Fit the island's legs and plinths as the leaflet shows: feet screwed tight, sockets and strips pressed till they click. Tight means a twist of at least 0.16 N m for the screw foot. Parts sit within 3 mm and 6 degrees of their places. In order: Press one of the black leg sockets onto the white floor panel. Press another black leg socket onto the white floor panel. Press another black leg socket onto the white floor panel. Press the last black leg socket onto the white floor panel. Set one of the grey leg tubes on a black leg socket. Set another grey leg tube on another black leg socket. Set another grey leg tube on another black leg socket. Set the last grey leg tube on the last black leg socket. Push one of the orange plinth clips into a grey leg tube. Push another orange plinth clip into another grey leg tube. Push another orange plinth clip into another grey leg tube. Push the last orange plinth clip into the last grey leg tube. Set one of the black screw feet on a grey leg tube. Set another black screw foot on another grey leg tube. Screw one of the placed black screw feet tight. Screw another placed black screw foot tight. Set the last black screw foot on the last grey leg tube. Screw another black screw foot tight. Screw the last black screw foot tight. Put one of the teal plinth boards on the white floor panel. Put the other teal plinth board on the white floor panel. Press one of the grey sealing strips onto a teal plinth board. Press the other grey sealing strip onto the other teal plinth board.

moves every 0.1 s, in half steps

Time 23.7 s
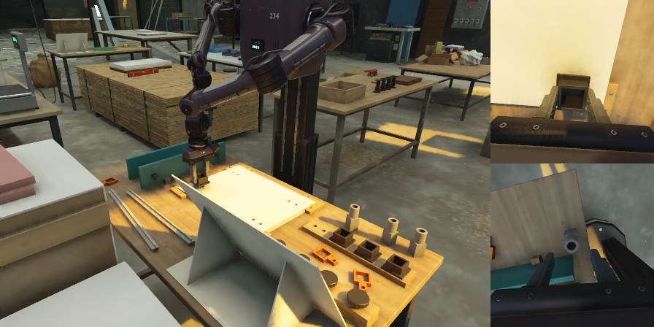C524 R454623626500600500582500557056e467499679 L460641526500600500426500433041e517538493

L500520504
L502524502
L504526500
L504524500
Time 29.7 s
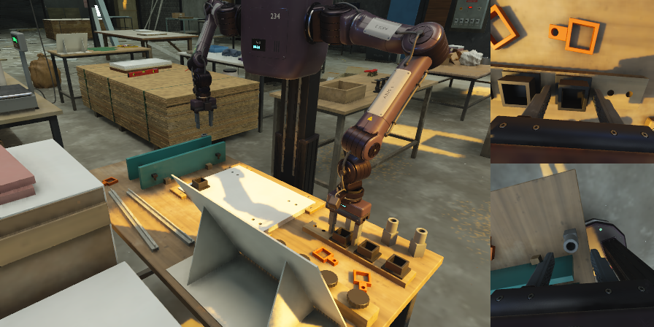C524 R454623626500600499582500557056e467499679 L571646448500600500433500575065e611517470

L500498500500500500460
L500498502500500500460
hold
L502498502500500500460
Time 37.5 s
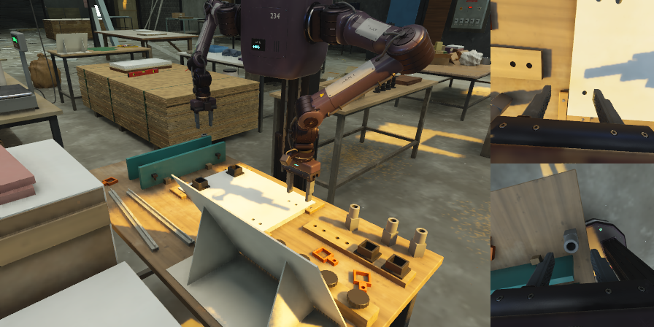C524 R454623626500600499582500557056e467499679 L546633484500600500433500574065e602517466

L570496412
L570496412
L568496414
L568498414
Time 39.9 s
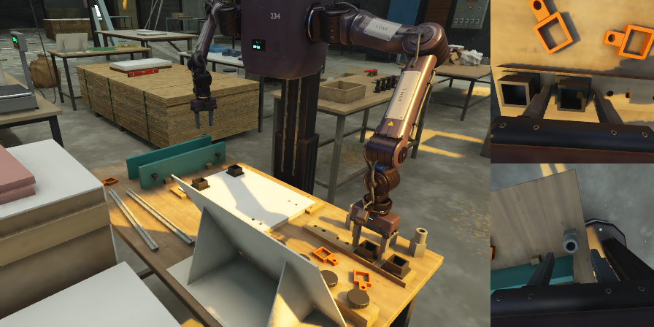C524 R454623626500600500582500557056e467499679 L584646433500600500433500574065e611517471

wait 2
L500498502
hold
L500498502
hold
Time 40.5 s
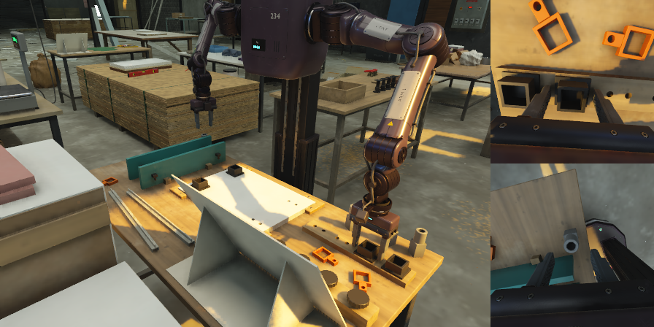C524 R454623626500600500582500557056e467499679 L584646433500600500433500574065e611517471

hold
L500498502500500500460
L500498502500500500460
L500498502500500500460
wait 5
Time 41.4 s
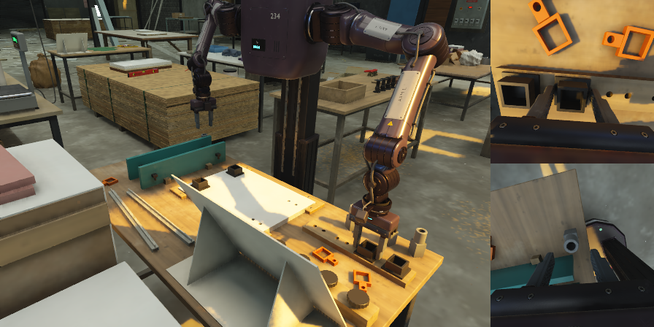C524 R454623626500600500582500557056e467499679 L583645433500600500433500574049e611517471

L502500502500500500460
L502500502500500500490
L500474502500500500490
L500428502500500500490
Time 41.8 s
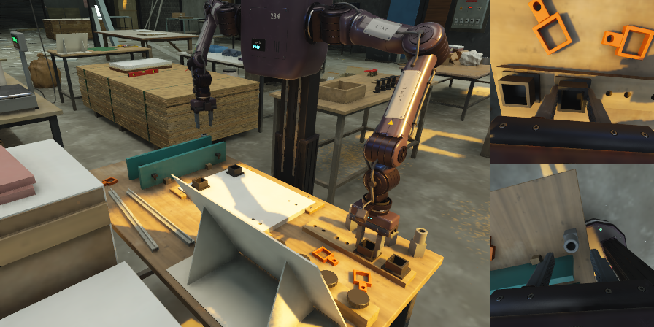C524 R454623626500600500582500557056e467499679 L583643433500600500433500574041e613516471

L479422515
L441458538
L412488554
L400496555
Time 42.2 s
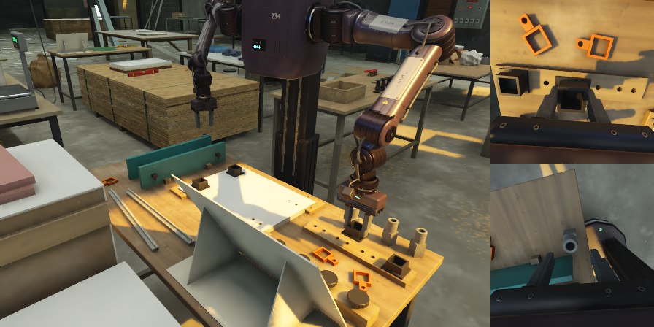C524 R454623627500600500582500557056e467499679 L572633440500600500433500574041e616513473

L402498556
L406498558e456508473
L408496558e446508470
L406494558500500502500e438508470
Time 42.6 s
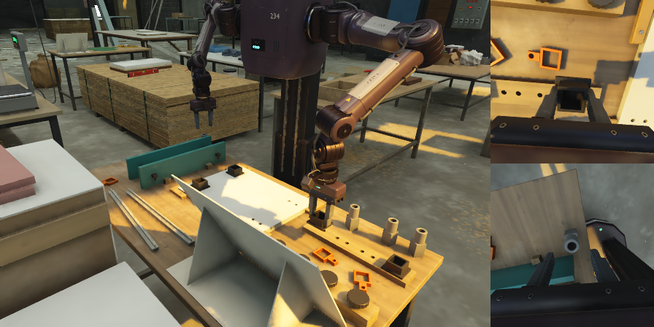C524 R454623626500600500582500557056e467499679 L551633452501600500433500574041e606515467

L406496558
L404496556
L406498558
L406498556
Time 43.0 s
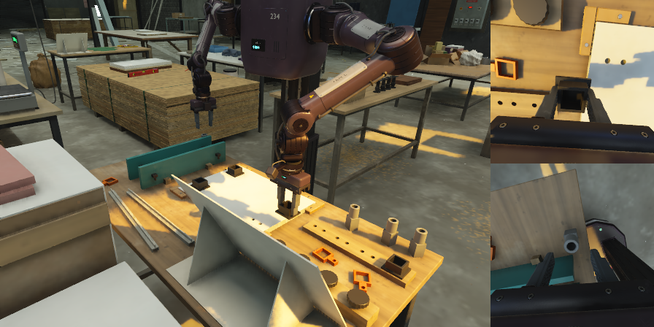C524 R454623626500600500582500557056e467499679 L529632465500600500433500574041e589519462

L414498552
L429496543
L454496529
L483498513
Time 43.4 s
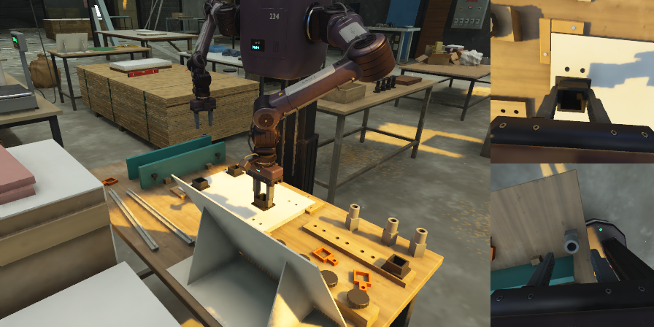C524 R454623626500600499582500557056e467499679 L514632474500600500433500574041e575523460

L500500502
hold
hold
hold
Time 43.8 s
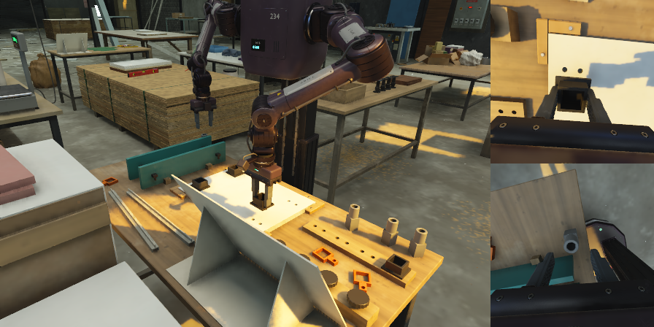C524 R454623626500600499582500557056e467499679 L513632474500600500433500574041e574523460

hold
L504500500
hold
hold
hold
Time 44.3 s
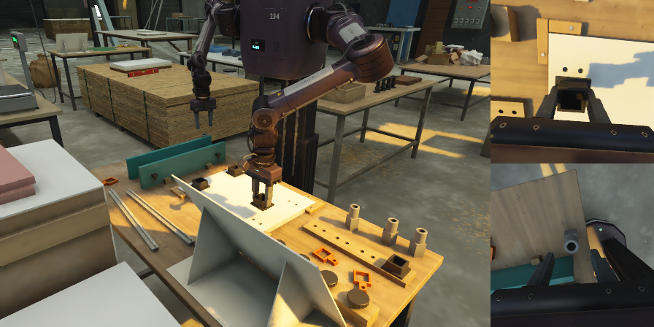C524 R454623626500600499582500557056e467499679 L514632474500600500433500574041e575523460

L487524487
L474550476
L479546481
L494528494
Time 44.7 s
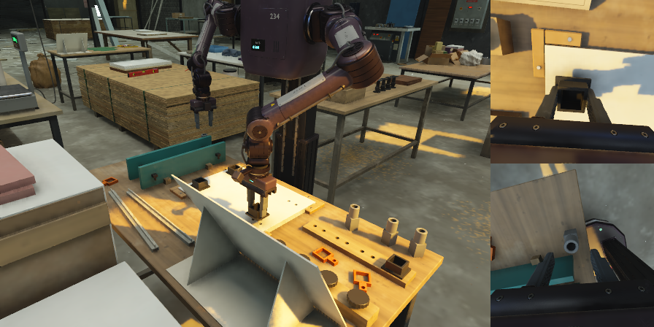C524 R454623626500600500582500557056e467499679 L509640471500600500433500574041e569527461

L504520500
L504520502e488506503
L502522500
L504528500
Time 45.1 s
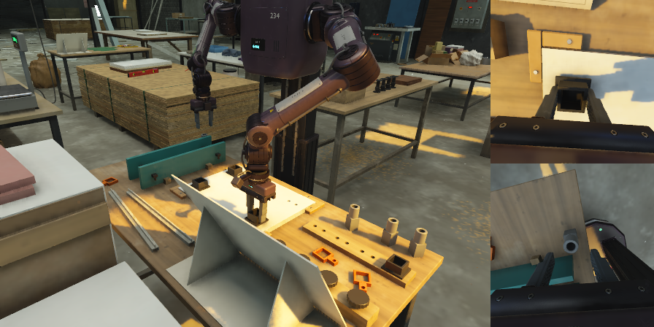C524 R454623627500600499582500557056e467499679 L509644471500600500433500574041e567528462

L504524500
hold
L504506500
L504498502
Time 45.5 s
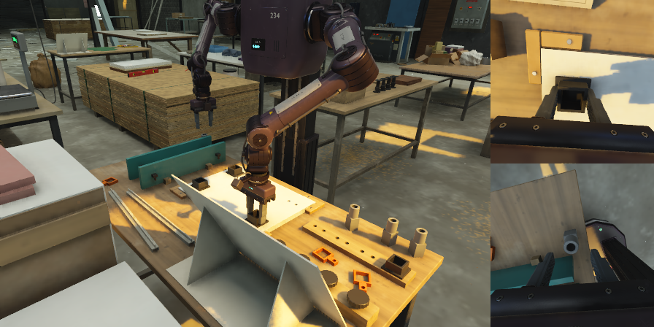C524 R454623627500600499582500557056e466499679 L509645471500600500433500574041e567529462

L504496502
hold
hold
L504496502500500500524
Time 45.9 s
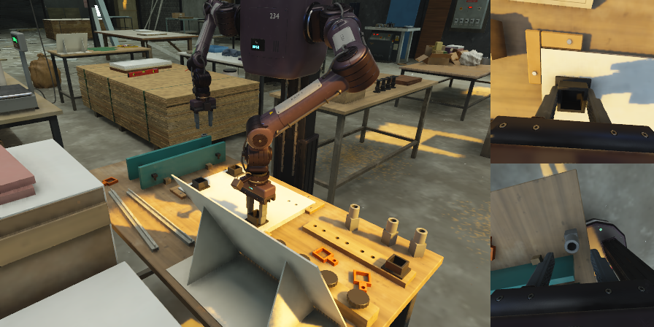C524 R454623626500600500582500557056e467499679 L509645471500600500433500574041e567529462

hold
hold
hold
hold
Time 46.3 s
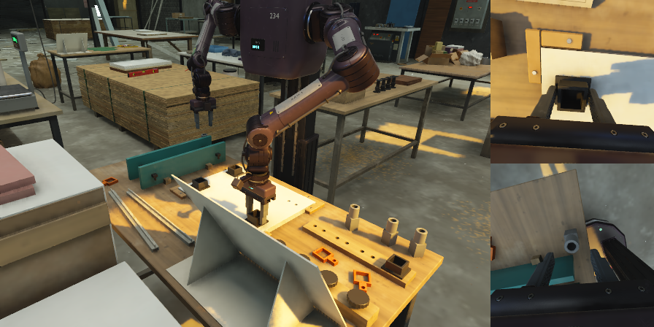C524 R454623626500600499582500557056e467499679 L510645471500600500433500574056e568529462

hold
L500494498
L500464498
L508436497
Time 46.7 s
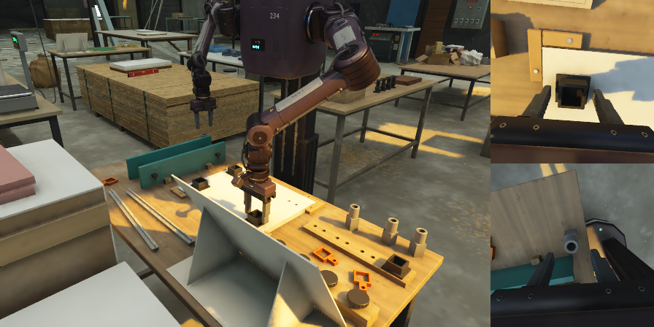C524 R454623626500600500582500557056e467499679 L509641471500600500433500574065e569527461

L544450477
L579480457
L596496446
L598498444
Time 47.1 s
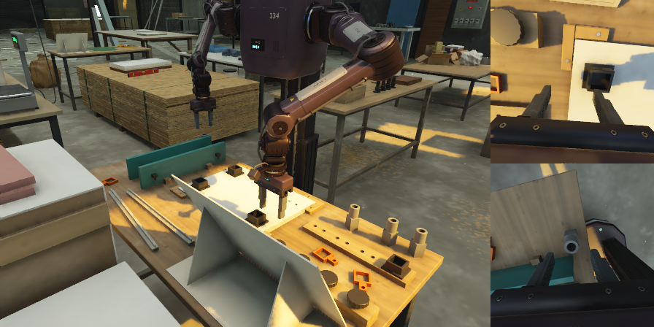C524 R454623627500600499582500557056e467499679 L523635463500600500433500574065e584521461

L596498446
L594496446e565474514
L594494446e561478518
L594494448e559484522
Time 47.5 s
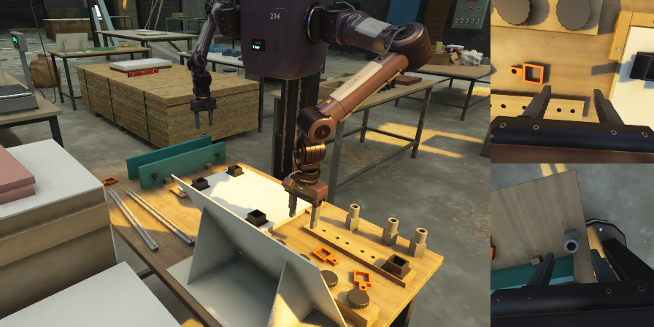C524 R454623626500600499582500557056e467499679 L544634450500600500433500574065e599516464

L594496448
L594496444
L596496446
L594496448
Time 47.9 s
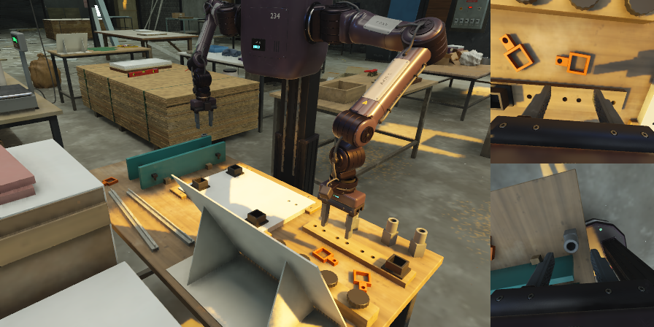C524 R454623626500600500582500557056e467499679 L565633438500600500433500574065e610514470

L594496448
L592494446
L592494446
L590496450
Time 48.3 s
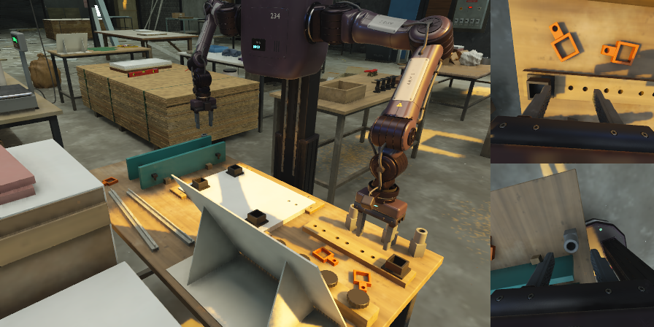C524 R454623626500600500582500557056e467499679 L585632426500600500433499574065e615513473

L575496459
L552496471
L525496486
hold
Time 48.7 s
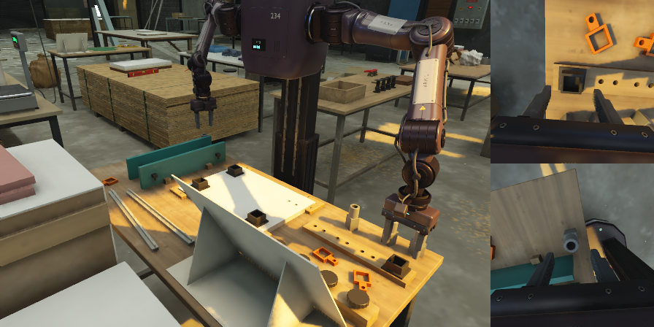C524 R454623626500600500582500557056e467499679 L597632419499600500433499574065e615514473

hold
L500498504
hold
L502498502
hold
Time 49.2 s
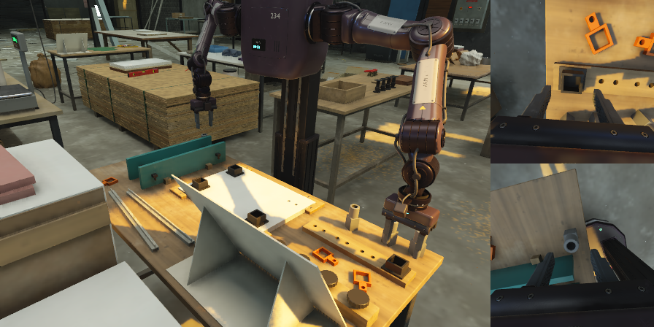C524 R454623626500600500582500557056e467499679 L597632419500600500433500574065e615513473

hold
L500498504
hold
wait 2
L500536500
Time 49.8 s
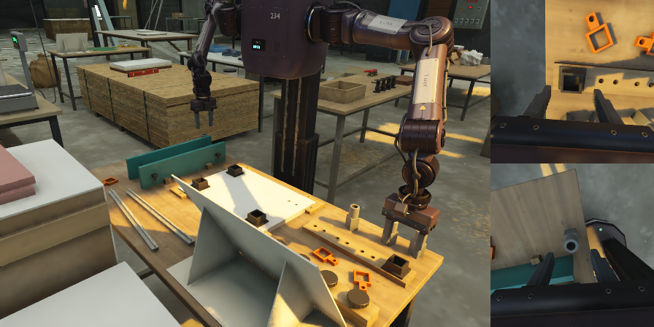C524 R454623626500600500582500557056e467499679 L597632419500600500433500574065e616513473

L500570500
L500566502e459530477
L500542502
L500518502
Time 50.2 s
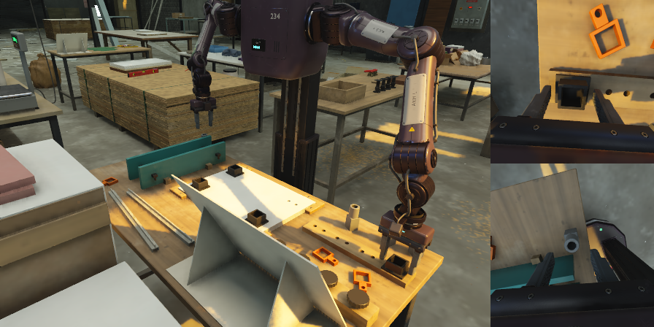C524 R454623626500600500582500557056e467499679 L597645418500600500433500574065e608519469

hold
hold
hold
hold
